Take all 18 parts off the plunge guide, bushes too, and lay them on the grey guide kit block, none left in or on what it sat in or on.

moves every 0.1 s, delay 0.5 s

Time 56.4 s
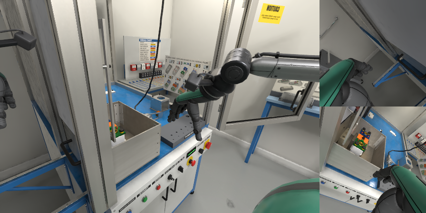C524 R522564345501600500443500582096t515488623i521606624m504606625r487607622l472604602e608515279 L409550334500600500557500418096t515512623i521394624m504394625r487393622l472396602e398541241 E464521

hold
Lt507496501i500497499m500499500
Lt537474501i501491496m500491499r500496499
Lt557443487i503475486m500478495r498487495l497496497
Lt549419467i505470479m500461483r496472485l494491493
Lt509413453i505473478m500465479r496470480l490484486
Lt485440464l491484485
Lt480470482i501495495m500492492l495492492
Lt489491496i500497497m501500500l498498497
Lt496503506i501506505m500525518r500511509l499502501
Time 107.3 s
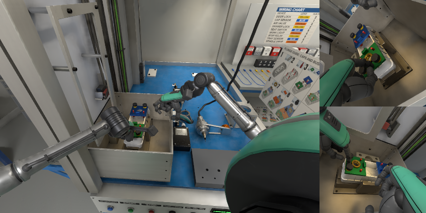C536 R504607366490599490411495545028t516517607i516576607m506544574r490540566l479539559e578590303 L470620344483598495494494400000t533422595i529390622m505460564r490463559l478462554e420565259 E464536

R479514500501491499500 Li503500499
R486510501501494500500 Li502502499
R493505502501497500500 Li502503500
hold
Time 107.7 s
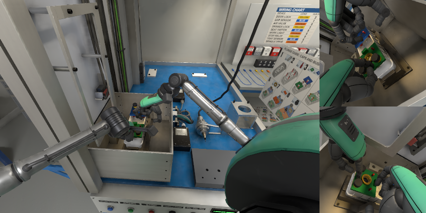C536 R487613365497600491402499519028t516517607i516576607m506544574r490540566l479539559e566590311 L470620344483598495495494400000t533422595i529389622m505460564r490463559l478462554e420565259 E464536

Li502503502
Li502499500
R499502501 Li502500501
R495506503 Li502502501
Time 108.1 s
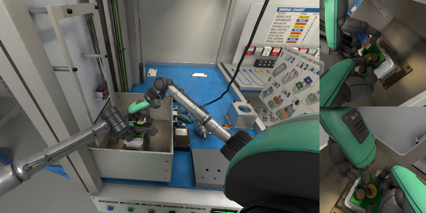C536 R479618365499600493400500507028t516517607i516576607m506544574r490540566l479539559e560591313 L470621344483598495494494400000t533422595i529389620m505460564r490463559l478462554e420565259 E464536

R492511504
R491513504 Li502504502
R492513503 Li502504502
R495512502 Li502505502
R498511502
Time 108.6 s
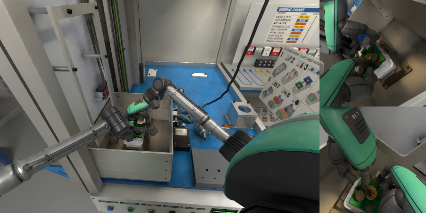C536 R478619365499600493400500507028t516517607i516576607m506544574r490540566l479539559e559591313 L470621344483598495494494400000t533422595i529389620m505460564r490463559l478462554e420565259 E464536

R499508502
hold
hold
Rt500503500i500497500 Li502505502
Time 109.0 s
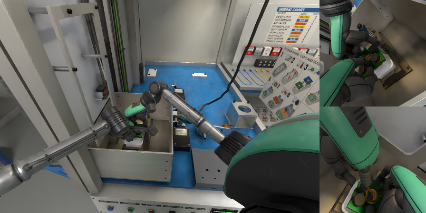C536 R475624366500600493400500507028t516517607i516576607m506544574r490540566l479539559e556592312 L470620345483598495494494400000t533422595i529389621m505460564r490463559l478462554e420565259 E464536

Rt501505500i501495500
hold
R500502501i501495500
Rt500502500i500495500
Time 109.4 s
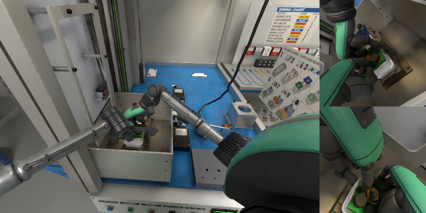C536 R475626366500600493400500507027t516518607i516576607m506544574r490540566l479539559e555592312 L470620345483598495495494400000t533422595i529389621m505460564r490463559l478462554e420565259 E464536

Rt500500501i499500500
Rt500506498i501492497m500500499r500500499l500500499
Rt501516494i503484492m500500497r500500497l500500497
Rt502523491i504478488l501500497
R500499502m500500497r500500497 Li502506502
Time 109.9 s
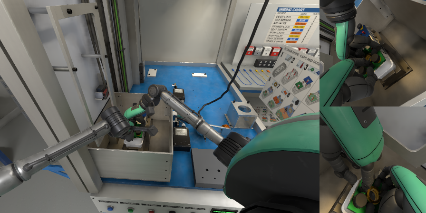C536 R475626366500600493400500507020t517522606i517571607m506544574r490540566l479539559e556592312 L470620345483598495494494400000t533422595i529390621m505460564r490463559l478462554e420565259 E464536

R500496501t502524490i502476486m500500497r500500497l501501498
R500494498t502524490i494478488m500500497l501501498
R500491499i496478488m500500497r500500497l500500498
R500492502t504523490m500500497l500500498
R500493502m500500497r500501497l500500498 Li501506502
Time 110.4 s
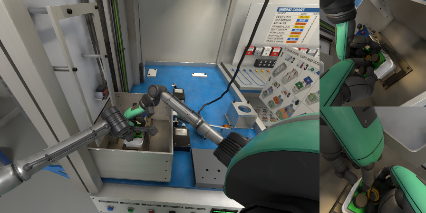C536 R475626366500600493400500508017t518524606i525568607m506544571r490540563l479539557e556592312 L470620345483598495494494400000t533422595i529390621m505460564r490463559l478462554e420565259 E464536

R500493502
R500493502i502477487m500500497l500501498 Li501506502
R500495501m500501498r499501499
Li501507502
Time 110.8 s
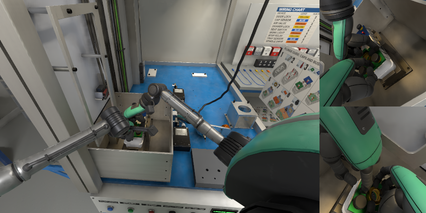C536 R475623366500600493400500508015t516526606i520567607m506544568r490540560l479540554e556592313 L470620345483598495494494400000t533422595i529389621m505460564r490463559l478462554e420565259 E464536

hold
R500501502t503523489m500501499r500501499l500501499
R500500502t503522490i504479489
R502493501t502517493i503482492r500501499 Li501507503
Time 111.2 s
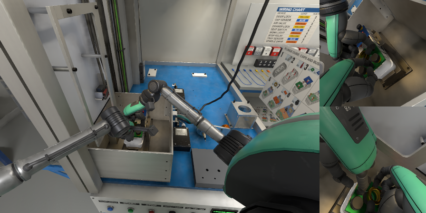C536 R475620366499600493400500507015t517526606i519567607m507544564r490541557l479541552e556591313 L470620345483598495494494400000t533422595i529389621m505460564r490463559l478462554e420565259 E464536

R506486501499501500500t501515494i503485494
R518484502499503501500t500513495i502486495
R530484503499506502500t500512495i501488495
R541484503498509502500t500511496
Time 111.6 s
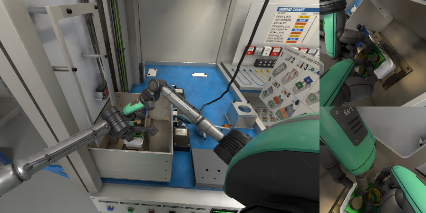C536 R475620366500600493400500507016t518526606i518567607m506545563r490542556l478542551e556591313 L470620345483598495494494400000t533422595i529390621m505460564r490463559l478462554e420565259 E464536

R548483503497510502500t500510496i502489495
R553485503497510502500t500509496
R554490503497510502500i502490496e536497480 L499507498i502507502
R555495502498510502500e532500475 L500500499
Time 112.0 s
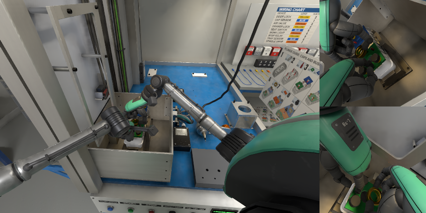C536 R480614366498600493401499511017t519525607i517567608m506545563r490543556l478542550e563590313 L471620345483598495494494400000t533422595i529390621m505460564r490463559l478462554e420565259 E464536

R555499500498511502500t500508497e529502472 L500492500
R553501495498514500500e526504467 L501482500
R549502489499517499500e521508463 L501475498i499498499
R548503484500519498500 L502474490501500503500i499495498
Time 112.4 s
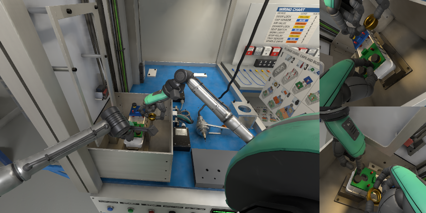C536 R504607367492599490404495527017t519525607i517568608m506545563r490543556l478542550e579588305 L470620344483598495494494400000t533422595i529389621m505460564r490463559l478462554e420565259 E464536

R548506482499519498500t499508497 L502477480503499506500i499495498
R545510483499519498500 L504477470505498509500i499497499e488486497
R542514485499520498500 L505477461506497511500
R541517485499520498500 L503480454506497509500
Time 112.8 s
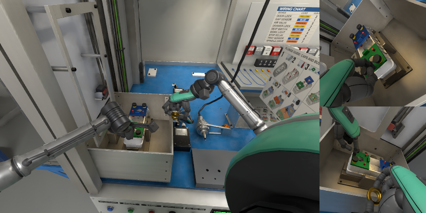C537 R524606364489599491410494544017t519525607i518568608m506545563r490543556l478542550e590590289 L470615344482598492494490401000t533422595i530396623m505460564r490463559l478462554e420562259 E464536

R542520485499519498500 L500484451506497506500
R542521484499519499500 L497487451505497503500
R542521484498519499500 L495490453504498501500
R541520484499519498500 L495493460503499500500e485498487
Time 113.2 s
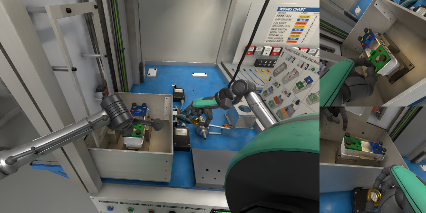C536 R544609357488599494426495567017t518525607i518568608m506545563r490543556l478542550e593595270 L471605334472596497497496400000t533422595i529391621m505460564r490463559l478462554e415557258 E464536

R541520484499519498500 L497495467502499500500e490497491
R542520485499519498500 L498496476501499501500
R542521485499519498500 L498497484500499501500
R542521485499520499500 L499499492
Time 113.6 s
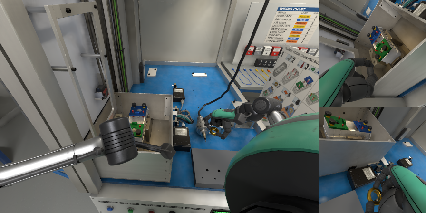C536 R562617351488599497449497586017t518525607i518568608m506545563r490543556l478542550e590598253 L471598314466594505501506400000t533422595i529390621m505460564r490463559l478462554e407556252 E464536

R542520484499520499500 L500500497
R541519484499519498500
R540519485499518498500
R538519486500518499500
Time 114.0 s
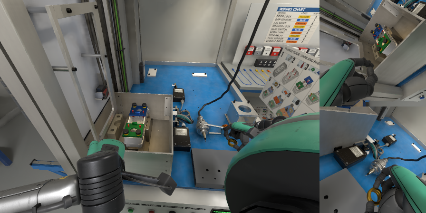C536 R582627343490599499479499598017t518525607i518568608m506545563r490543556l478542550e585599239 L469595301465593509502510401000t533422595i529390621m505460564r490463559l478462554e403555249 E464536

R535518487500517499500
R527515490499514498500
R519514493499510498500
R512514496500506499500
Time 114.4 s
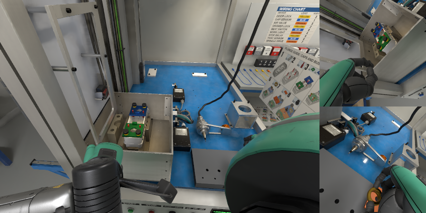C536 R598634336491600500505500600017t518525607i518568608m506545563r490543556l478542550e579600232 L469595300465593508502509400000t533422595i529390621m505460564r490463559l478462554e403555249 E464536

R507515497
R503516499
R501517500
R500516500
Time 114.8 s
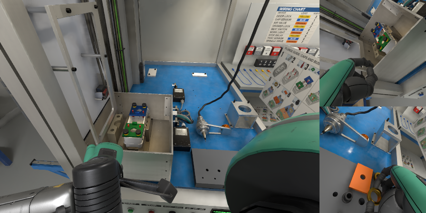C536 R612642331492600502527501596017t518525607i518568608m506545563r490543556l478542550e576601231 L469595300465593508502509400000t533422595i529390621m505460564r490463559l478462554e403555249 E464536

R499514500
R499508500
hold
hold
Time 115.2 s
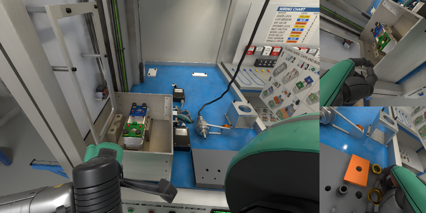C536 R615649330493600502531500595017t518525607i518568608m506545563r490543556l478542550e574602231 L469595300465593508502509400000t533422595i529390621m505460564r490463559l478462554e403555249 E464536

Rt500504498i500495498
R500499500t500500501i500499500
R500498500t500499500i500501500
R500496500t500498500
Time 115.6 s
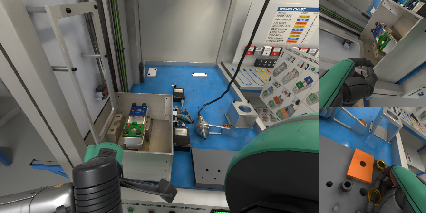C536 R615654330493600502531500595017t517525607i518568608m506545563r490543556l478542550e574602231 L469595300465593508502509400000t533422595i529390621m505460564r490463559l478462554e403555249 E464536

R500490500t500498499i500501499
R501482500t500497500i500502500
R500476500t498494500i499507500m500499504r500500503l500499503
R500476500t499495500m500498507r500499504
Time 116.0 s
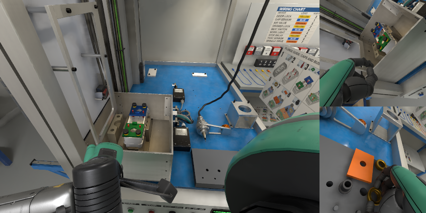C536 R615654330493600502531500595018t517524607i517569608m506545563r490543556l478542550e574602231 L469595300465593508502509400000t533422595i529390621m505460564r490463559l478462554e403555249 E464536

R500484500m500498507r500498507l501498506
Rm500499507l500499503
Rr500500503l501498503
R500500500r500500502l501499503
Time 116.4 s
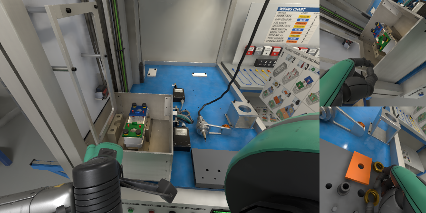C536 R615648330493600502531500595022t517521607i517571608m506545563r490543556l478542551e575601230 L469595300465593508502509400000t533422595i529390621m505460564r490463559l478462554e403555249 E464536

Rm500501502r500500502
Rr500500502
R500499499r500500502l500500501
hold
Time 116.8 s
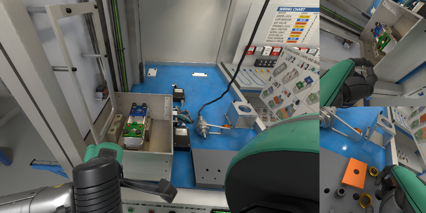C536 R615643330493600502531500595028t517517607i516576608m506543572r490541563l478540556e576600230 L469595300465593508502509400000t533422595i529390621m505460564r490463559l478462554e403555249 E464536

hold
hold
Rt500500501i500501502
Rt501496508i499507510
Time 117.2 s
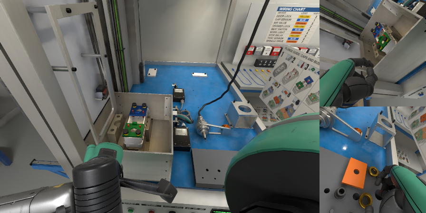C536 R615642330493600502531500595028t517517607i516576608m506544574r490541566l479539559e576600230 L469595300465593508502509400000t533422595i529390621m505460564r490463559l478462554e403555249 E464536

Rt502487515i498518516
Rt498477515i499522513
Rt499477508i500516506
Rt498486501i501510499
Rt499493499
hold
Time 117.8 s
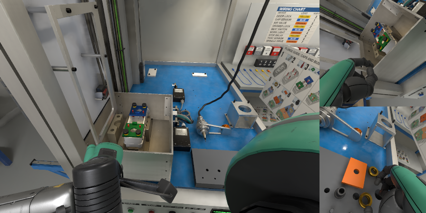C536 R615642330493600502531500595038t518512615i515586619m506544574r490541566l479539559e576600230 L469595300465593508502509400000t533422595i529390621m505460564r490463559l478462554e403555249 E464536

Ri500504499
hold
hold
R493496502500498500500t500506502i500498501
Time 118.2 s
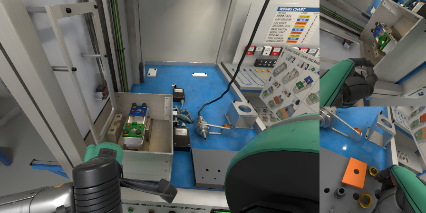C536 R615642330493600502531500595069t515489623i515602625m506544574r490541566l479539559e576600230 L469595300465593508502509400000t533422595i529390621m505460564r490463559l478462554e403555249 E464536

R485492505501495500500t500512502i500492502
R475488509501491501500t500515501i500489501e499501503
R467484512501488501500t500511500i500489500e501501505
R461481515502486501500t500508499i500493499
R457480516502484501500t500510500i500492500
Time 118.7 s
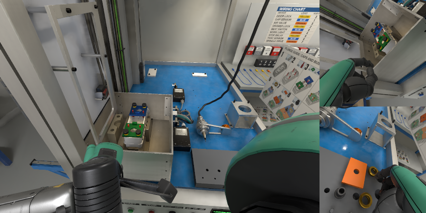C536 R614642330493600502531500595072t515488623i515606624m506544574r490541566l479539559e576600230 L469595300465593508502509400000t533422595i529390621m505460564r490463559l478462554e403555249 E464536

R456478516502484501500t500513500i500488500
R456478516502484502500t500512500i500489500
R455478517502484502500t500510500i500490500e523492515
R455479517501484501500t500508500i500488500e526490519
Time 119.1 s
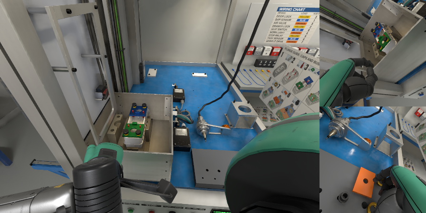C536 R602637335492600503516499599049t515504625i515591626m506544574r490541566l479539559e577601232 L469596300465593508502509400000t533422595i529390621m505460564r490463559l478462554e403555249 E464536

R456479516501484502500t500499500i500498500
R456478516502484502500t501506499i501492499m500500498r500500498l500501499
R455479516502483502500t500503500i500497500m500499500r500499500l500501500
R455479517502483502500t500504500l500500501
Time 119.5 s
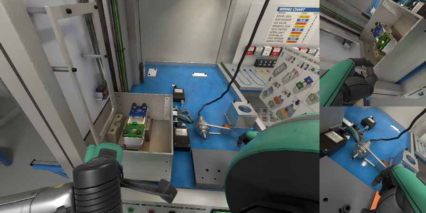C536 R583627342490599503492496600029t515517625i515579626m506544574r490541566l479539559e583599237 L469596300465593508502509400000t533422595i529390621m505460564r490463559l478462554e403556249 E464536

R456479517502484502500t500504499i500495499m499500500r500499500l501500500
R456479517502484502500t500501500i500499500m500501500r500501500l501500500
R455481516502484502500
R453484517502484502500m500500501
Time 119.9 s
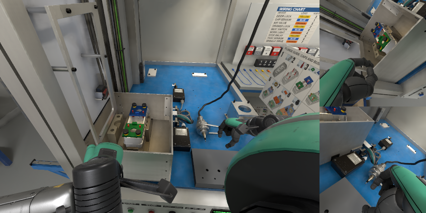C536 R563618350487599503468494595019t516523624i516570625m507544573r490541565l479539559e589598249 L469595300465593508502509400000t533422595i529390621m505460564r490463559l478462554e403555249 E464536

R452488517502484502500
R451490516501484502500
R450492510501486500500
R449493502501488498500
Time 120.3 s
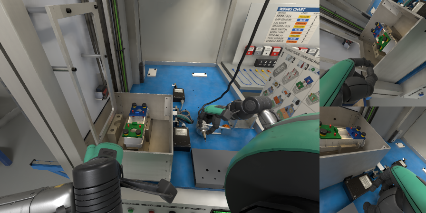C536 R544609357485599501446490583014t516526624i516567625m506544574r490540566l479539559e592596267 L469595300465593508502509400000t533422595i529390621m505460564r490463559l478462554e403555249 E464536

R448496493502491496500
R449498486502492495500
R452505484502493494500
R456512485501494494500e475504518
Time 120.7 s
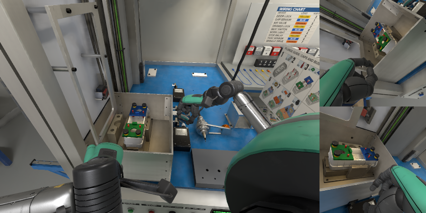C536 R523605364483599499427489568015t515525624i516568626m506544575r490541566l479539559e590592287 L469595300465593508502509400000t533422595i529390621m505460564r490463559l478462554e403555249 E464536

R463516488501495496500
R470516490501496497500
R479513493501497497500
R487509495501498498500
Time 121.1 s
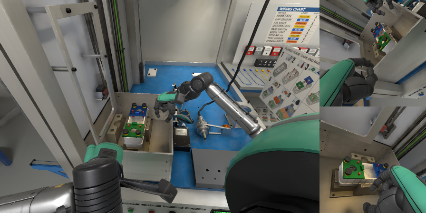C536 R501604361491600499418494556015t515525624i516568626m506544575r490541566l479539559e584588300 L469595300465593508502509400000t533422595i529390621m505460564r490463559l478462554e403555249 E464536

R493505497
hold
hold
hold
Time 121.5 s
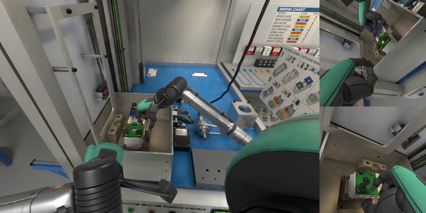C536 R487611357499600499414500550015t515525624i516568626m506544575r490541566l479539559e575591304 L469596300465593508502509400000t533422595i529390621m505460564r490463559l478462554e403555249 E464536

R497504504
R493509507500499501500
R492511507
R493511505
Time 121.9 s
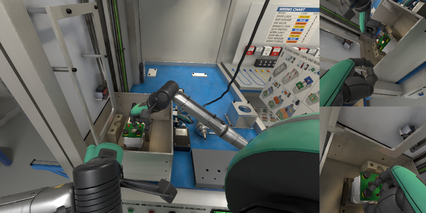C536 R484613356500600500413501549015t515525624i516568626m506544575r490541566l479539559e573592304 L469596300465593508502509400000t533422595i529390621m505460564r490463559l478462554e403555249 E464536

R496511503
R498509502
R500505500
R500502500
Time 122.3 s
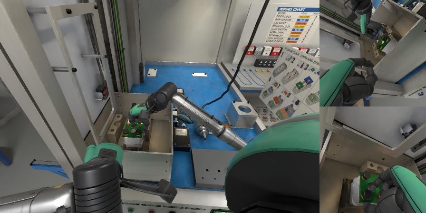C536 R482616358500600499413500549015t515525624i516568626m506544575r490541566l479539559e571592305 L469596300465593508502509400000t533422595i529390621m505460564r490463559l478462554e403555249 E464536

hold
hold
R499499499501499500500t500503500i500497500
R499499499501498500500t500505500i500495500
